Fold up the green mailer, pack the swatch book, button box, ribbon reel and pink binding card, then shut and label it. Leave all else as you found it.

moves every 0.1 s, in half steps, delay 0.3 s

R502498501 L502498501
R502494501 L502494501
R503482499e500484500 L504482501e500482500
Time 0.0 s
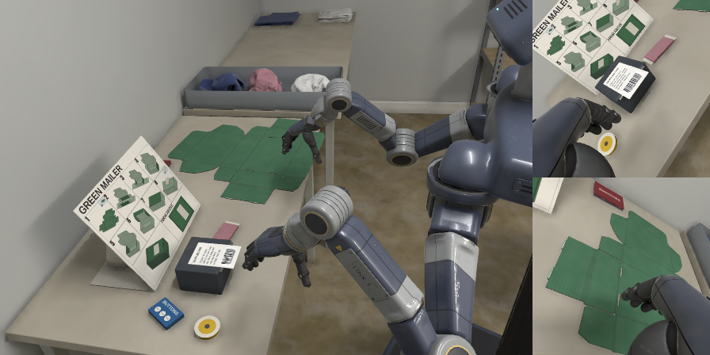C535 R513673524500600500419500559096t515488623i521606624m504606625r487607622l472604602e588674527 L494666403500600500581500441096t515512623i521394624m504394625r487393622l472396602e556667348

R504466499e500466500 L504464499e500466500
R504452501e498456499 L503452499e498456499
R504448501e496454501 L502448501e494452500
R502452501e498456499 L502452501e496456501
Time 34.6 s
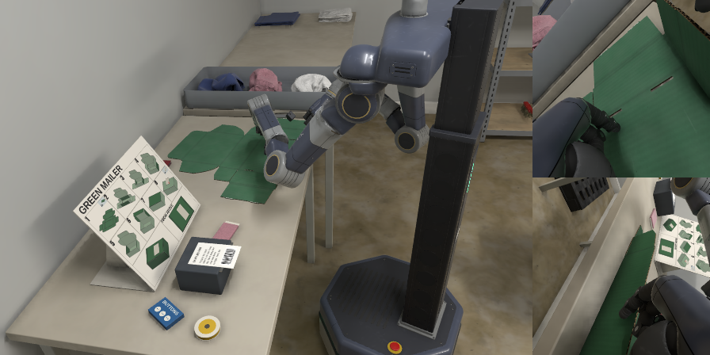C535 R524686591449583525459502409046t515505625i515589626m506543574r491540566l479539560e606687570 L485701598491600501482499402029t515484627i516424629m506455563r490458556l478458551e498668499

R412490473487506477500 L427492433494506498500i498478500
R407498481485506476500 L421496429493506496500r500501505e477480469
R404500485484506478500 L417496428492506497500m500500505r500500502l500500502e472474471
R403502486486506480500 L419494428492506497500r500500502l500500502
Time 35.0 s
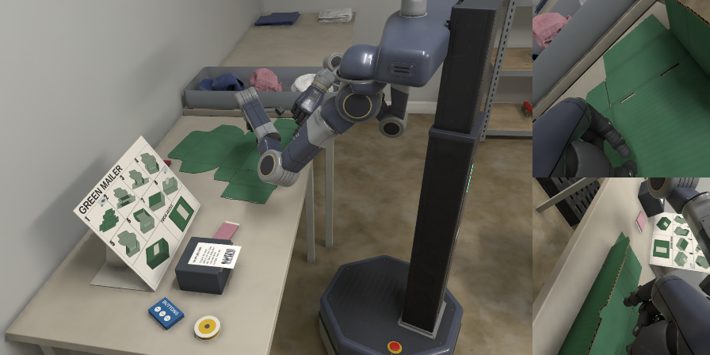C535 R512679583464591520456502410065t515493624i515601625m506543574r491540566l479539560e591682602 L474696588491600498479496402015t516474624i516432626m506456568r490459561l478460555e494665494

R408506486486506480500 L422494431492506497500m500500502r500500502
R419518490487506483500 L421494433494506498500r500500502
R435532493490506486500 L422496436494504498500l500501501
R457550496494504492500 L426496437492504497500
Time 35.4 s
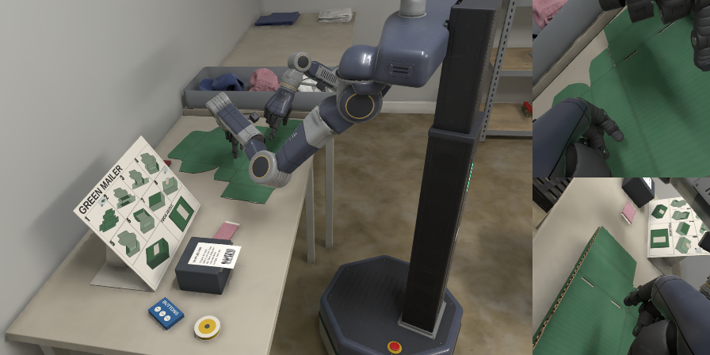C535 R488680579484598510452501412065t515493624i515601625m506543574r491540566l479539560e569670612 L453695570494600492473491404033t515487624i515420626m506456574r490459565l478460559e489660488

R477564499497502497500 L431500441492506499500
R492578499 L457522464
R499582502 L485540489
R501566503 L499530497l501500500
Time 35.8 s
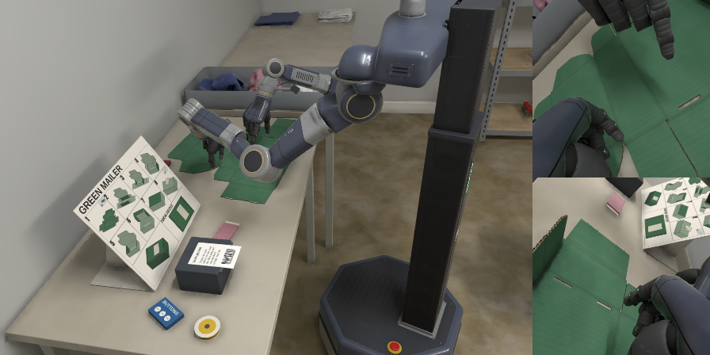C535 R478688578493600506450501413065t515493624i515601625m506543574r491540566l479539560e562667610 L438694557496599488470488405034t515487624i515420626m506456574r490460566l478461560e483652487

R504548501
R504540499
R504540501
R504542501i501500500
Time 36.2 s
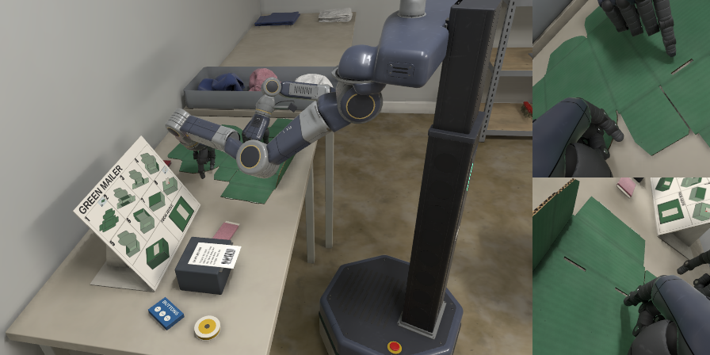C535 R477704578493600505450501414065t515493624i515601625m506543574r491540566l479539560e566671607 L434700554495599487469486406034t515487624i515420626m506456574r490460566l479461560e483652488

L497504503
Rt502503501i502501500
Rt502504501
R505542504i502502500
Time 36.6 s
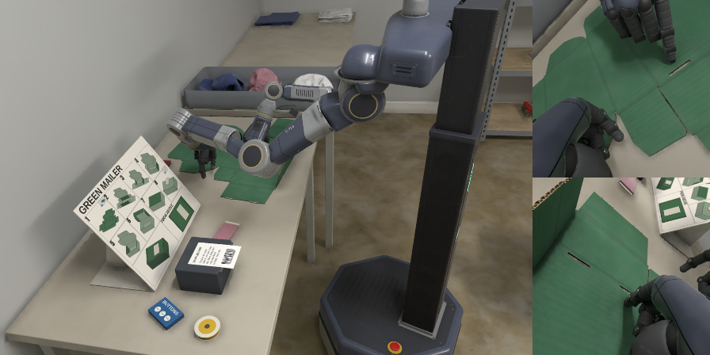C535 R477705577490599505450499414067t514490624i514600625m506543574r491540566l479539560e566671606 L435700554495599487469486406034t515487624i515420626m506456574r490460566l479461560e483652489

Rt501505501
L496500501
Rt501506502 L495502503
Ri502503499
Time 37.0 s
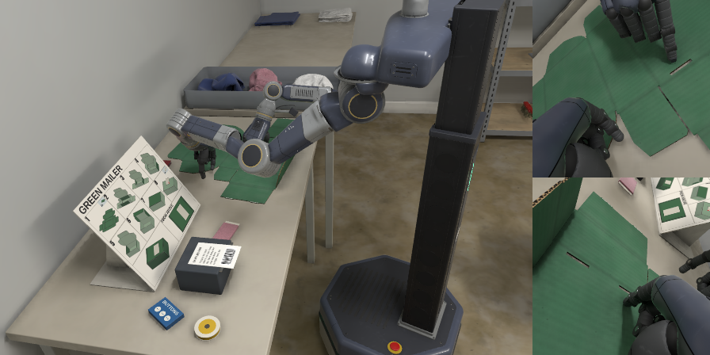C535 R477705577491599505449499414067t515490623i515600626m506543574r491540566l479539560e566671606 L434700554495599487469486406034t515487624i515420626m506456574r490460566l479461560e483652489

Rt501507502 L497500501
Rt500505501i501503499
Rt500508502i500497501m500500499l500500499
Rt500514503i500490502m500500497r500500497l500500498 L498508499
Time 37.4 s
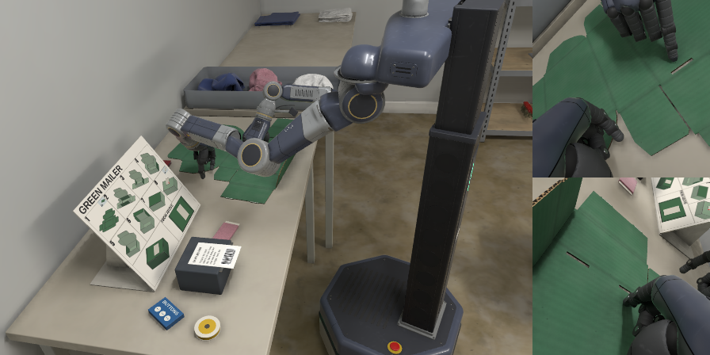C535 R477705577491599505449500414066t515490624i515600626m506543574r491540566l479539560e566671606 L434700554495599487469486406034t515487624i515420626m506456574r490460566l479461560e483652489

Rt500517503i500487502l501500497 L499520497
Rt501516503i501488502m500500497r499500497 L499524497
Rt501514503i501489502m500500497r499500497l501500497 L498514499
Rt501512503i501492502m500500497r500500497 L503506499e498498493
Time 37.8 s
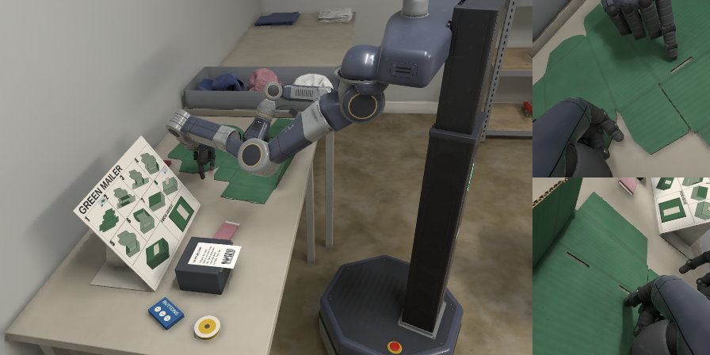C535 R477705577490599504450499414067t515490624i514600625m506543572r491540563l479539557e566671606 L434703553495599487469486406034t515487624i515420626m506456574r490460566l479461560e484652489

Rt501509502i501494501m500500497r500500497l500500498 L512504496
Rt501507502i501496501m500500497r500501498l500501498 L515502492
Rt500508502i501495502m500501498l500501499 Li500499500
Rt500508502i500496502m500501500l500501500 L504498499
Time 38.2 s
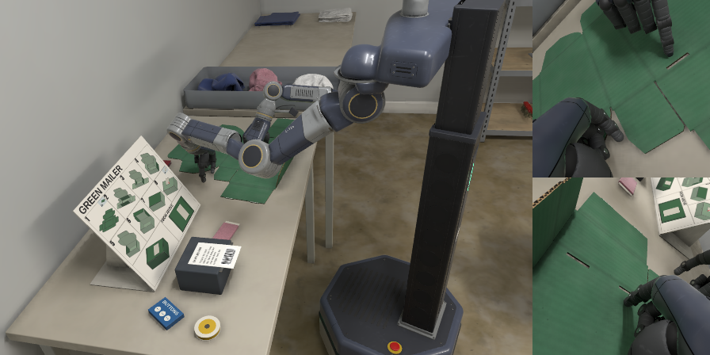C535 R477705577490599504450499414067t515490624i514600625m506543568r490540560l479539554e566671606 L436703553494599488469486406034t515487624i514420625m506456574r490460566l479461560e484653487

Rr500501500 L506486502501502496500i502501500
Rt500511503i500493502 L508478503504502495500
Rt500519503i501486502 L509476505506502496500i503501500
Rt500528504i501477503m500500499r500501499l500501499 L508476507508502496500
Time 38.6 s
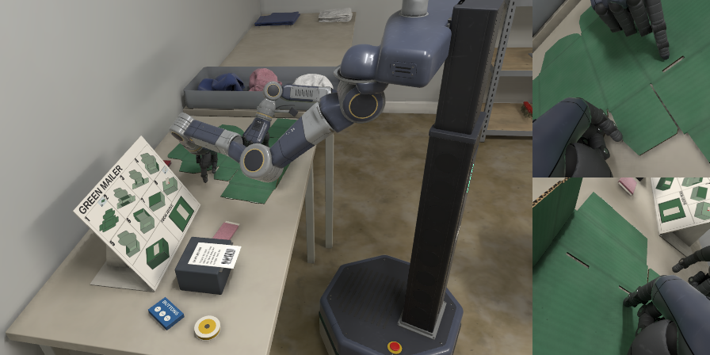C535 R477705577491599504450499414067t515490624i514599626m506544567r490541559l479540554e566671606 L436701552495599489470488406034t515487624i513419625m506456574r490460566l479461560e485654486

Rt500526504i501478503m500500497r499501498l500501498 L510476508508502494500i504500500
Rt500521504i501483503 L515476507512502496500
Rt501518503i501486502m500500497r500501498l500501498 L525474502516502501500
L534474494521502507500i503499501
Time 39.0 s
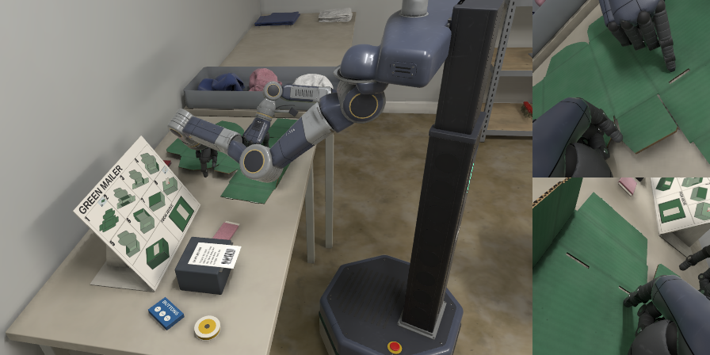C535 R477705577490599504450499414067t514490624i514599626m506544566r490542558l478541553e566671606 L437697554497600494470493405033t515487624i514421625m506456574r490460566l479461560e485654485

L539478490523504514500
Rt501515503i501489502m500501500r500500499 L542484489523504520500i504499501
Rt501512503i501492502 L540492488522500522500
Rt501509502i501494502m500500501 L534494486521498524500i499500500
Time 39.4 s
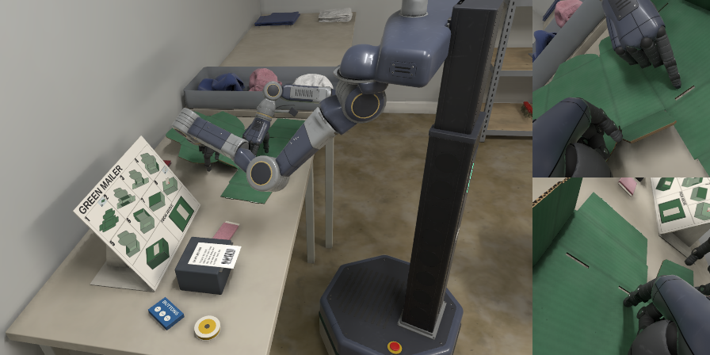C535 R477705577490599504450499413067t515490624i514600625m506545563r490543556l478542551e566671606 L444690553488599511469507405034t515487624i516420626m506456574r490460566l479461560e491662478

Rt501507502i501496501m500499502r500499502l501499502 L534498486519498525500i497501500
Rt501506502i501497501m500499503r500499503l501499503 L529498489514498522500e566538484
Rt501510502i501494501m500499503 L512498496507498511500e533518490
Rt501515503i501490502m500500501 L491504503499500497500
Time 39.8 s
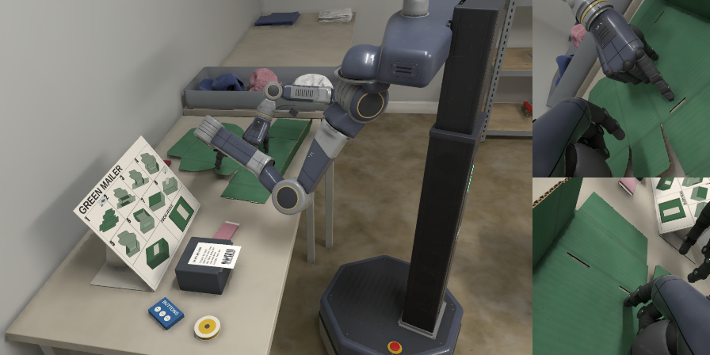C535 R477705577491599505450499414067t514490624i514599626m506545564r490542556l478542551e566671606 L450689550471592525469515406034t515487624i516419626m506456574r490460566l479461560e508675472

Rt501522504i501483503m500500499r500501499l500500499 L470508509489502484500
Rt502520504i502485503m500501498r499501498l500501498 L458510513481504475500
Rt502518503i502488502m500501498 L454510516479504474500
Rt502520503i502486502r500500498 L453512514480502477500
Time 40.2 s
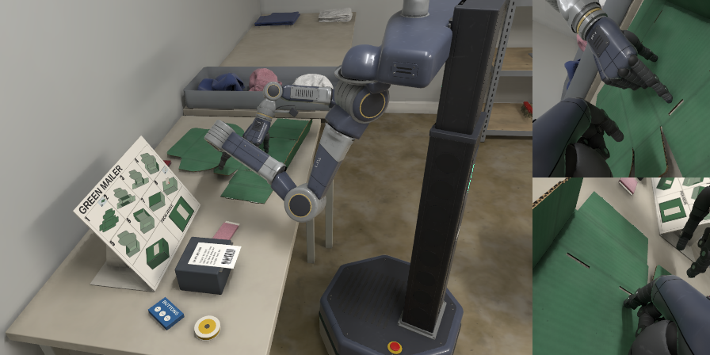C535 R477705577490599505450499414066t514490623i513598626m506544566r490542559l479541553e566671606 L449689550471593524469515406034t515487624i515420626m506456574r490460566l479461560e507674471

Rt501529504i502477503r500500499 L451512513481502481500
Rt501526504i501481503m500500499 L460508512485502489500
Rt501521504i501486502l500500499 L479504506493500496500
Rt501518504i501489502
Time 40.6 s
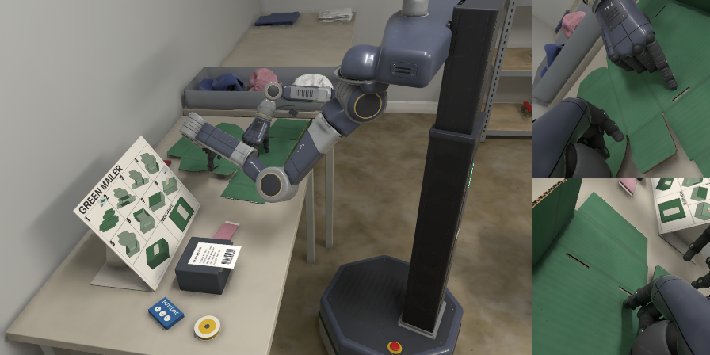C535 R477705577490599504450499414066t514490623i514596626m506545564r490543557l478542552e566671606 L439691553490599508468505405034t515487624i515420626m506456574r490460566l479461560e491661478

Rt501516503i501491502r500501499
L499502502
Rt501521503i502487502
Rt502522503i502484502
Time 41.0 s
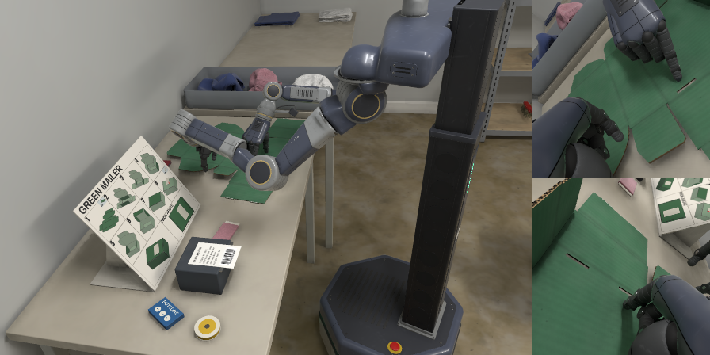C535 R477705577490599504450499413066t514490624i514596626m506545563r490543556l478542551e566671606 L437692553491599507468504405034t515487624i515420626m506456574r490460566l479461560e488658480

Rt501519503i501488502 L499504504
Rt501516503i501491502
Rt501514503i501494501
Rt501512503i501495501
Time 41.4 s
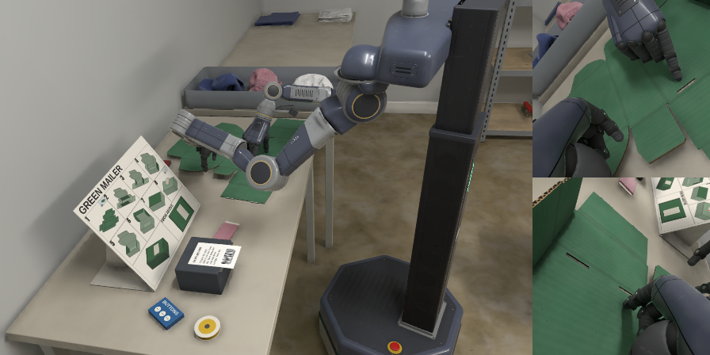C535 R477705577490599505450499414066t514490623i514597626m506545563r490543556l478542551e566671606 L437692553491599507468504405034t515487624i515420626m506456574r490460566l479461560e488658480

Rt501511503i501496501
Rt501510503i501497501m500500501r500499501l501500501 L497504501498500499500
Rt501511502i501496501 L482522502487500494500
Rt501514503i501491502 L467542504477500488500
Rt502515503i502489502 L473546506480500489500
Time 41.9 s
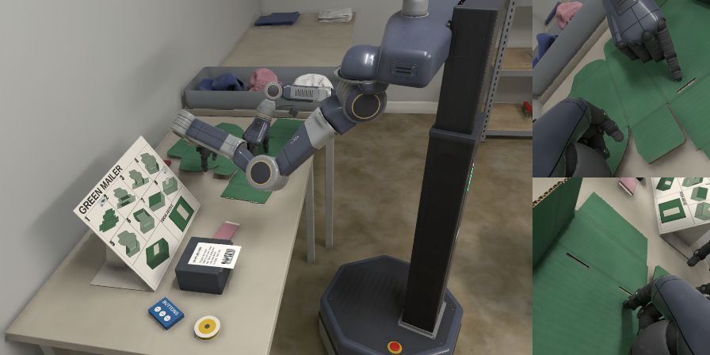C535 R477705577490599504450499414065t514491624i514598626m506545564r490543556l478542551e566671606 L437693553491600505469502405034t515487624i515420626m506456574r490460566l479461560e488658480

Rm500500499r500501499 L489542502491500495500
Rt501515503 L498526499
Rt501517503i501490502l500500499
L506500502
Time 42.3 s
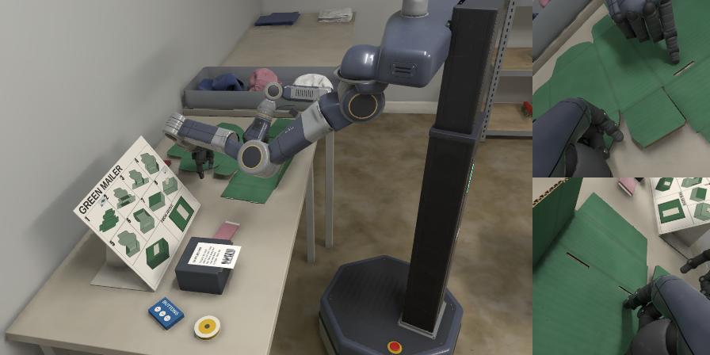C535 R477705577490599504450499414066t514490624i514597626m506545564r490543557l479542551e566671606 L433701553498600494468493405034t515487624i515420626m506456574r490460566l479461560e483652488

Rt501515503i501492501 L513502500
Rt501514503i501493501 L513502498
Rt501513503i501494501 L511500499
Rt501512503i501495501 L511490504504500501500
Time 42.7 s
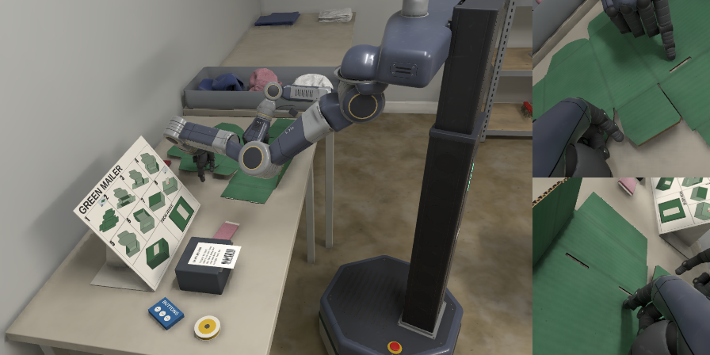C535 R477705577490599505450499414066t514490624i514597626m506545563r490543556l478542551e566671606 L435702553497600494468493405034t515487624i515420626m506456574r490460566l479461560e484654487

L512476508509500503500i502500500e507510479
L516470508515502507500
Rt501515503i501492502 L521472507516502514500
Rt501520503i501487502l500500501 L525476502516502520500i502498499
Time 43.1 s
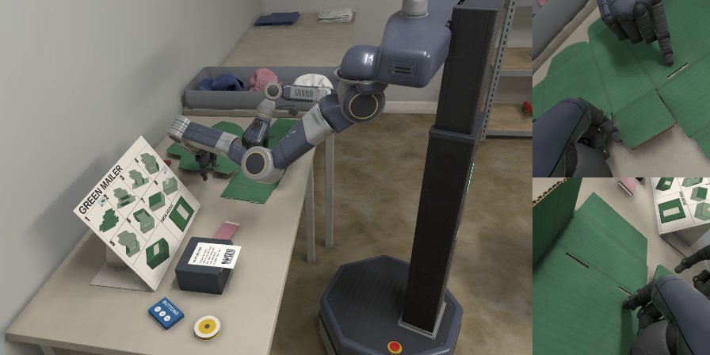C535 R477705577490599504450499414066t514490624i514597626m506545563r490543556l478542551e566671606 L436698554495600499469497405033t515487624i514421626m506456574r490460566l479461560e486656484

Rt501524503i501483502 L528480497517502525500
Rt501521503i501484502 L528486492518500527500
Rt501517503i501487502 L528492492518500527500
Rt501513503i501491502l500500499 L530494491516502527500i503501501
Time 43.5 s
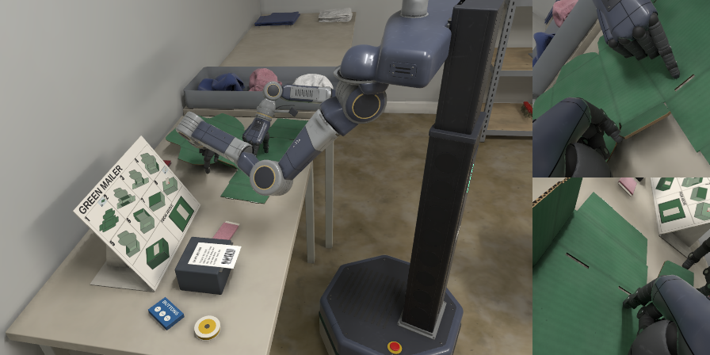C535 R477705577490599504450499414066t514491624i514598626m506545563r490543556l478542551e566671606 L440693554480597510469504405034t515487624i514419625m506456574r490460566l479461560e493664476

Rt501510502i501494501 L533496490516502527500
Rt501508502i501496501m500500501r500499501l501500501 L535498491516500529500i504502501
Rt501506502i501498501m500499502r500499502l501499502 L535500491514500528500i504503501
Rt501505502i501498501m500499503r500499503l501499503 L537502491514500526500
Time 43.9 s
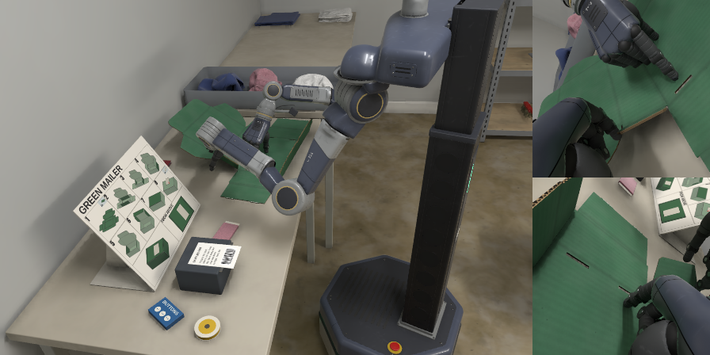C535 R477705577490599504450499413066t514491624i514599626m506545563r490543556l478542551e566671606 L444690552459588523469511405035t515487624i514418625m506456574r490460566l479461560e508675471

Rt501504501i501499500m500499504r500499503l501499503 L537506491516500527500
Rt501508502i501496501r500499503 L535510491516500529500i504503500
Rt501513503i501491502m500500501r500500501 L532512492512498527500
Rt501515503i501490502m500501498r500501498l500501498 L520512496507498517500
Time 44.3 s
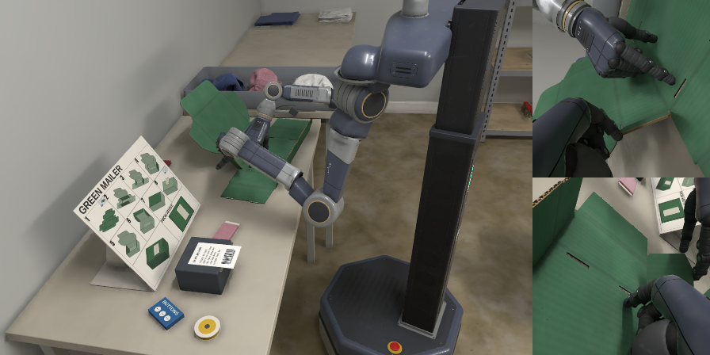C535 R477705577490599505450499414065t514491624i514598626m506544566r490542559l479541554e566671606 L451688550440573533469517406034t515487624i514419626m506456574r490460566l479461560e529684473

Rm500500497 L508510501
Rt502516503i502489502m500500497r499501497
Rt502517503i502489502m500501497l500500498
Rt502516503i502490502r500501498 L499510504
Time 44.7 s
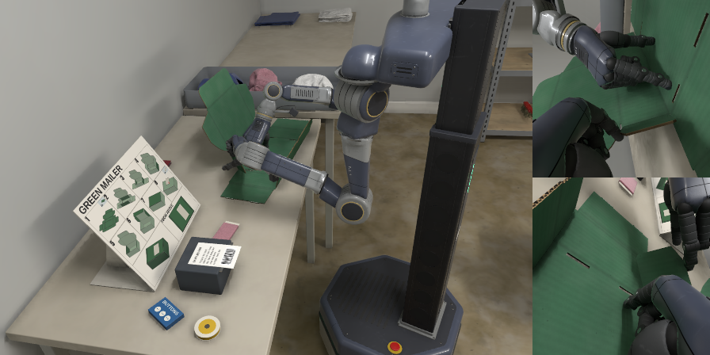C535 R477705577490599505450499414065t513490624i513597626m506544565r490542558l479541553e566671606 L455688548430561536469520407034t515487624i516420625m506456574r490460566l479461560e545687480

Rt502515503i502491502 L489508507491504489500
Rt502514503i502493502 L475506513485506476500e406484447
Rt502513503l500501500 L468508514482506473500e389472448
R506542506t502512503i502494502 L468510513482506473500e396466463
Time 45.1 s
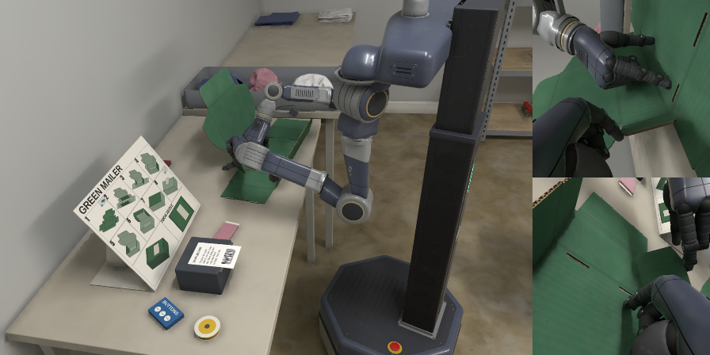C535 R477705577490599505450499414066t513490624i513597626m506545563r490543556l478541551e566671606 L454688548432564536469519407033t515487624i516420625m506456574r490460566l479461560e541687478

Ri501494501 L470510513482506473500
L470512513482506471500
Rt501513503i501493502 L471514511484504471500i501499501
Rt502514503i502491502 L471516511484504473500
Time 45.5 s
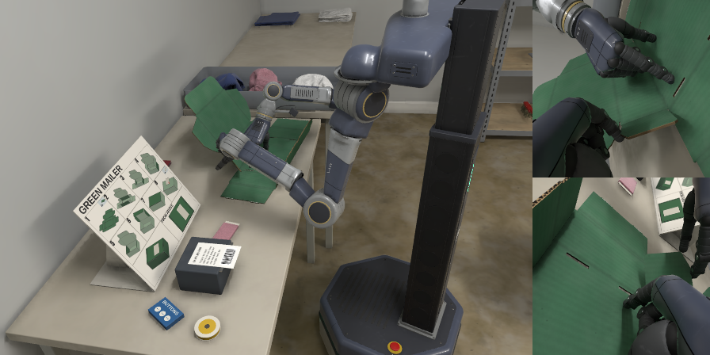C535 R477705577490599505449499414066t514491624i514597626m506545563r490543556l478542551e566671606 L447689550448580529469514406033t515487624i516422625m506456574r490460566l479461560e518679470

Rt502517503i502489502 L465516509485504476500i500498500
Rt502518503i502487502 L461514508486504478500
Rt501517503 L470508507492502487500i500498500
Rt501513503i501490502 Li499499500
